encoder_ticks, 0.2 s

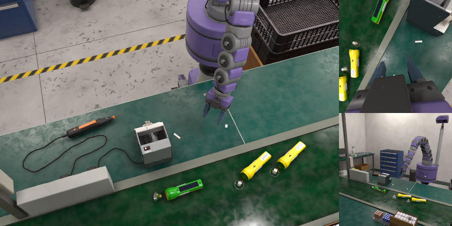R joints 16 14 -3 28 -36 4 69, 559 -188 182, 28 -26 -92, -71 -71 -1, 58. Torso joints 128. Base. Camera 1243 -492 1385, -52 9 -85, 20 98 -1
2234,2202,2009,2363,1636,2091,2829,58,128,0,0,2048

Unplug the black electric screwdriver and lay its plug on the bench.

2298,2195,2027,2369,1588,2082,2756,58,128,0,0,2048
